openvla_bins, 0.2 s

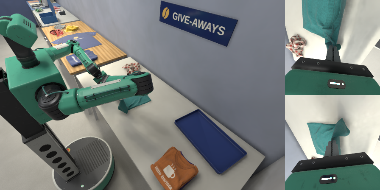R -171 11 1138, 32 49 81, -72 69 -13, 2. L -316 -99 1276, 32 48 82, -71 69 -12, 2. Base. Camera 950, 0 -73 -69

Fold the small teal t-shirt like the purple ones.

129 131 125 132 126 130 11 132 143 128 128 129 127 0 128 128 128
